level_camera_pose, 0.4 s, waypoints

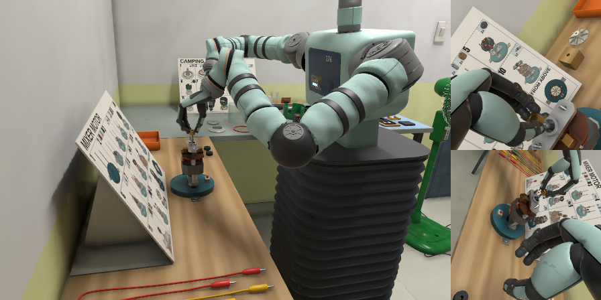R -40 265 1090, 0 100 0, -27 0 -96, 27, tips 13 19 104, 20 59 105, 5 59 105. L -80 274 856, 0 100 1, 100 0 -5, 8, tips 13 -29 104, 20 -49 106, 6 -50 105. Base. Camera 452, 1 36 93, 100 -4 0
R490566523500600500473500404027t500500500i500500500m500500500 L480569464500600501600500495008t500500500i500500500m500500500 B500500500

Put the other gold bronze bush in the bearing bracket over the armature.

R490566523500600500473500404028 L480571464500600501600500495000t501492497i499503498m500505498
